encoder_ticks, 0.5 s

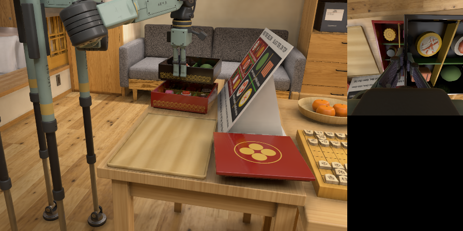R joints 72 100 -69 131 112 -98 -113, 559 -21 878, 0 2 -100, 8 100 2, 6. Torso joints 563. Base. Camera 751 -1067 1133, -18 91 -37, 98 21 2
2865,3183,1264,3537,3322,933,764,6,563,0,0,2048

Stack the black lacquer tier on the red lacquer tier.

2931,3166,1260,3533,3309,930,693,0,564,0,0,2048
